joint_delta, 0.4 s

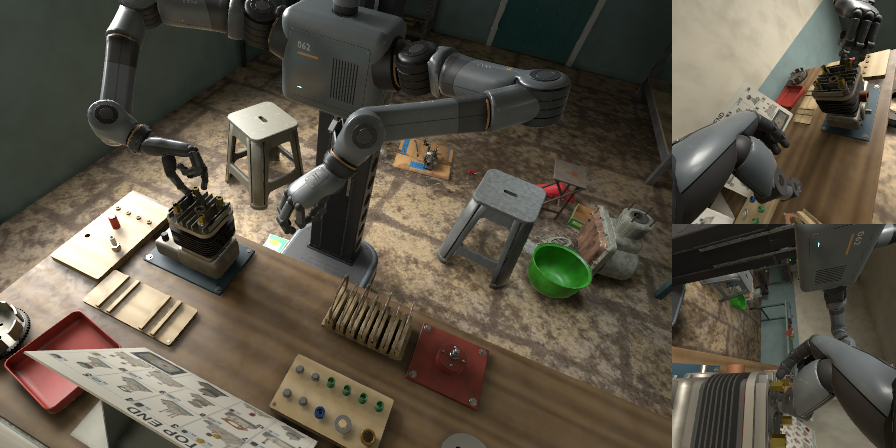R joints 75 80 -100 97 -9 64 16, 502 -143 197, 32 63 -71, -75 62 22, 10, tips 17 28 123, 25 65 125, 6 44 74, -13 40 67. L joints 75 90 -76 138 71 -47 40, 506 144 243, 0 0 -100, -83 56 0, 47, tips 17 -15 124, 26 -78 125, 6 -78 125, -13 -40 66. Torso joints 687. Base. Camera 1014 399 832, -65 -24 -72, -43 90 9

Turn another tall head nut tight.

R498502501501502494501491t500506500i500492500m500500500r500500500 L500500500500500500500501t500500500i500499500m500500500r500500499 B500500500
